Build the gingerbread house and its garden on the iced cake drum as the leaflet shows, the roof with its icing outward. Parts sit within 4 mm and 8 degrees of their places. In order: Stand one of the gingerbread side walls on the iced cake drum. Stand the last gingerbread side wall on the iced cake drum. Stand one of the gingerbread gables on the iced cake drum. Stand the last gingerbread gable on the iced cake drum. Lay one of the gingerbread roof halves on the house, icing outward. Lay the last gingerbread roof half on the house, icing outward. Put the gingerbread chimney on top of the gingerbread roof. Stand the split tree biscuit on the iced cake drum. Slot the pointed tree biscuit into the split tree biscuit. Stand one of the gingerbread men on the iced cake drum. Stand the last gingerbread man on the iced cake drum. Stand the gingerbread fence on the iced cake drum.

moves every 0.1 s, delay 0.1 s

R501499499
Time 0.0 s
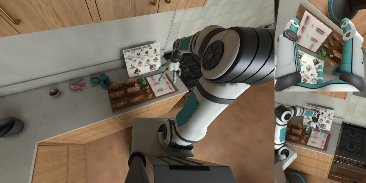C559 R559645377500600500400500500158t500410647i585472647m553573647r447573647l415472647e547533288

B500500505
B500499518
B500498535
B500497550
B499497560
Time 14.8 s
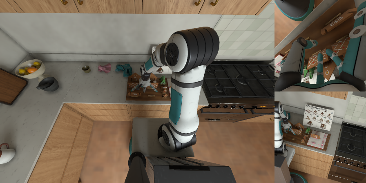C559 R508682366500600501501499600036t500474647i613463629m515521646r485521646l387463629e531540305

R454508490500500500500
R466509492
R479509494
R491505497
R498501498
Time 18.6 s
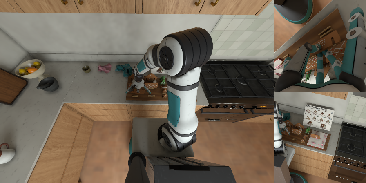C559 R500679363500600501501499600001t500490646i603466637m506506647r495506647l397466637e526540302

R555489500i494502504l506502504
R556494499i493502504r515481483l507502504
R556496498i493502504l507502504
R557498499
R557500500i496502502m487484486r515480483l504502502
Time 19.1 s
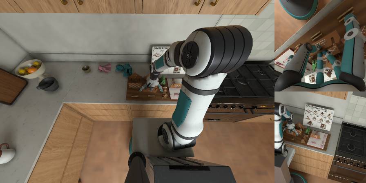C559 R529675363499600500501500600001t500490646i593469643m506506647r495506647l407469643e538536296

R557502500
R557502500
R557501500i498501501l502500501
R556500500
R555501500
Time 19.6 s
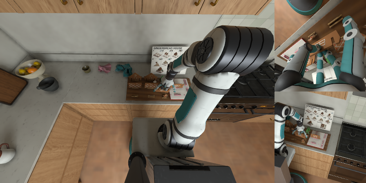C559 R559675364499600500501500600001t500490646i590471645m506506647r495506647l410471645e548536297

R555503501
R555507501
R555511500
R553516499m487485487r515480482
R547521499
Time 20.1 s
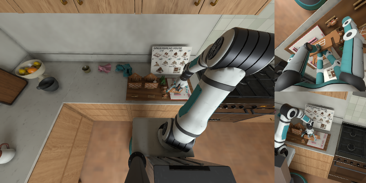C559 R591680364499600500501500600001t500490646i589471645m506506647r495506647l411471645e562541303

R531523499
R515520499
R505512499
hold
hold
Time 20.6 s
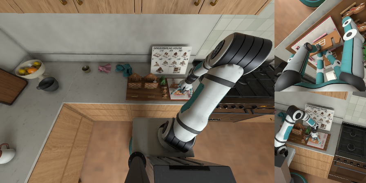C559 R599689364500600500501500600001t500490646i589471645m506506647r495506647l411471645e569546308

Rm487486487r516479481
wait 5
R499499499
hold
R499499499
hold
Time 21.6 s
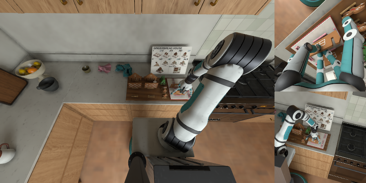C559 R599688364500600500501500600001t500490646i589471645m506506647r495506647l411471645e568546308

hold
R499502499502500495500t501521486m487486488r516478480
R499504499503499490500
R498505499502499492500
R498507499
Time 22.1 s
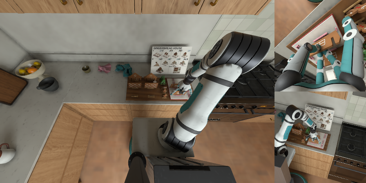C559 R599690365509600503500497600002t500490646i589471645m506506647r495506647l411471645e567546308

R500507499
R500506499
hold
R499503498t501521485m488487488r517478479
hold
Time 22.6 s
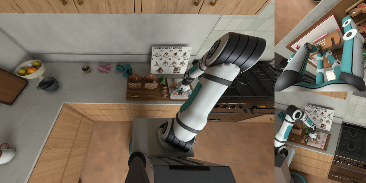C559 R599692365510599503500497600001t500490646i589471645m506506647r495506647l411471645e567547310

hold
Rt501521486m488487489r517477479
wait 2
Rt501511494m494494495r509488491
R499502498t500500499m499500500r501500500
Rt500499500m500501500r500501500
hold
R500500499t500500499m500500499r500500499
R500496499t500499499m500500499r500500499
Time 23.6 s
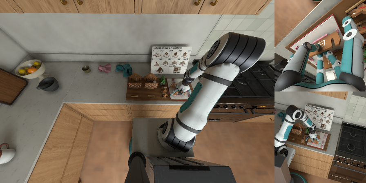C559 R599693364510599503500497600006t500488646i589471645m508508648r494508648l411471645e567547310

R500489499t500495499i502499499m502503499r498503499l498500499
R499481500t500490500i512496493m504507499r494508500l488496493
R495471503t500488501i515495491m506510500r493510500l484495490
R490464507500500501500t500489501i515495490m506511500r493511500l484495490
R479464515t500494501i513496490l488496491
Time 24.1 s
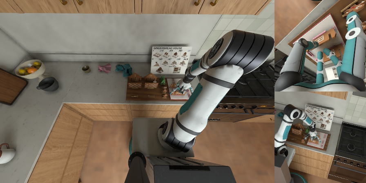C559 R597683366510599503500497600025t500477646i601468639m512515646r488515647l399467639e564543306

R469469522499500502500t500499500i509497492l492497493
R463477527499501502500i506498495l496499496
R461485529499501502500t500501500l498499498
R458490530500500502500i502499499l498500498
R457493530500500503500
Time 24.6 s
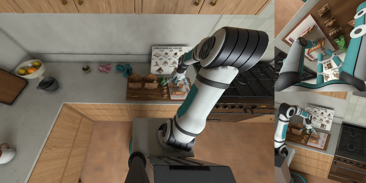C559 R577670381507600502501498600036t500474647i612464629m515521646r485521647l393465634e554540305

R457495531
R458496532500500502500
R458498533500500503500
R459500532
R459501531500500502500l495498496
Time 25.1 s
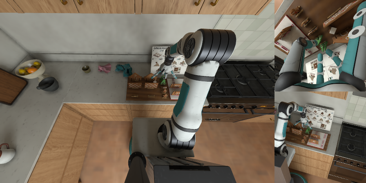C559 R556669397503600501501499600036t500474647i613463629m515521646r485521647l394466636e548545313

R458501530500500502500
R460505528500500502500
R466510525500500502500l496499497
R477514518500500502500l496499496
R487514510
